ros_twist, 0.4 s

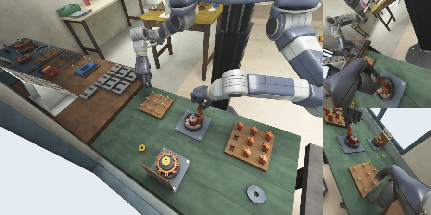R 345 -296 928, 0 0 -100, 87 50 0, 52, tips 15 14 124, 24 81 126, 6 80 125, -10 40 66, -21 39 59. L 385 24 921, 12 -8 -99, 49 87 -1, 0, tips 15 -35 124, 16 -55 125, 6 -45 63, -10 -43 56, -22 -42 51. Base. Camera 780 165 1441, -46 -45 -77, -53 83 -17

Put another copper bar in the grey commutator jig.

right_twist: {linear: {x: 0.000, y: 0.000, z: 0.000}, angular: {x: 0.00, y: 0.00, z: 0.00}}
right_gripper: {position: 0.052}
right_thumb: {thumb_x: 0.000, thumb_y: 0.000, thumb_z: 0.000}
right_index: {index_x: 0.000, index_y: 0.000, index_z: 0.000}
right_middle: {middle_x: 0.000, middle_y: 0.000, middle_z: 0.000}
right_ring: {ring_x: 0.000, ring_y: 0.000, ring_z: 0.000}
right_little: {little_x: 0.000, little_y: 0.000, little_z: 0.000}
left_twist: {linear: {x: -0.001, y: -0.003, z: -0.030}, angular: {x: -0.11, y: -0.14, z: 0.00}}
left_gripper: {position: 0.000}
left_thumb: {thumb_x: 0.000, thumb_y: 0.000, thumb_z: 0.000}
left_index: {index_x: 0.000, index_y: 0.000, index_z: 0.000}
left_middle: {middle_x: 0.000, middle_y: 0.000, middle_z: 0.000}
left_ring: {ring_x: 0.000, ring_y: 0.000, ring_z: 0.000}
left_little: {little_x: 0.000, little_y: 0.000, little_z: 0.000}
cmd_vel: {linear: {x: 0.000, y: 0.000}, angular: {z: 0.000}}
